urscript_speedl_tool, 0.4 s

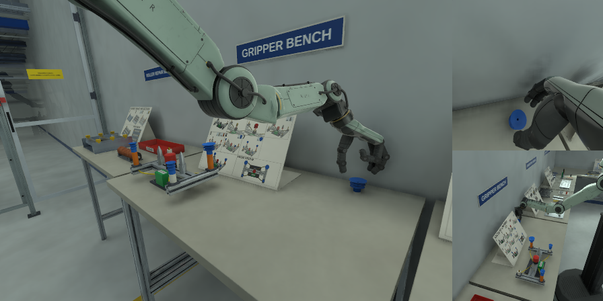R 403 261 663, -1 100 0, 100 1 -8, 69, tips 20 12 148, 31 100 150, 8 100 150, -13 48 80. Base. Camera 1193, -2 26 97, 100 7 0

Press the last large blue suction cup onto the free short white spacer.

speedl(in_tool([-0.001, 0.007, 0.013, 0.00, 0.00, 0.02]), a=5)
rq_move(103)
set_thumb([0.000, 0.000, 0.000])
set_index([0.000, 0.000, 0.000])
set_middle([0.000, 0.000, 0.000])
set_ring([0.000, 0.000, 0.000])
set_base([0.000, 0.000, 0.000])
